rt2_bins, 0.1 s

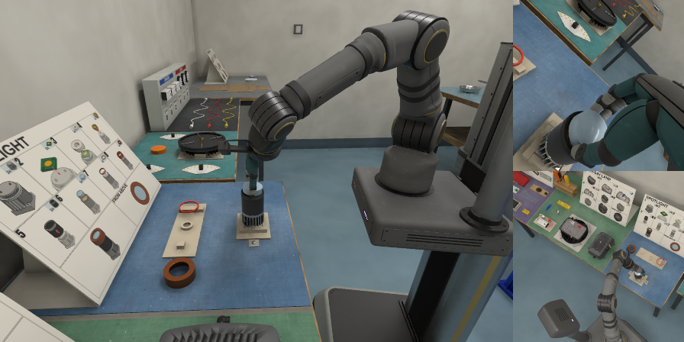R 461 186 941, 9 3 -100, 20 -98 -1, 41, tips 12 11 105, 18 64 106, 4 65 105. Base. Camera 377 730 1256, 12 -88 -45, -99 -13 0

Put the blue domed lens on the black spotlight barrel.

0 128 128 128 126 137 128 136 128 128 128 128 128 128 128 128 128 128 128 128
